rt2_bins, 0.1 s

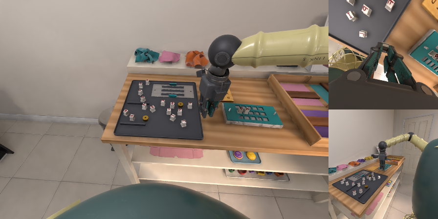R 539 22 944, 0 0 -100, 55 -83 0, 15. Camera 123 30 1354, 64 26 -73, 37 -93 0

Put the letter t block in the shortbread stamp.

0 139 111 128 128 128 157 234
